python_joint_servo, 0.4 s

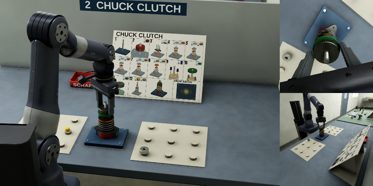R joints 25 22 96 0 62 -159, 418 -164 137, 0 0 -100, 72 70 0, 59. Torso joints 491. Base. Camera -1091 -385 1012, 88 5 -47, 6 -100 0
arm.servo_j([0.430, 0.382, 1.667, 0.002, 1.088, -2.775])
arm.gripper.move(0.059)
torso.move(0.491)
base.move(0.000, 0.000, 0.000)

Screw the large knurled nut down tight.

arm.servo_j([0.431, 0.385, 1.665, 0.001, 1.090, -2.949])
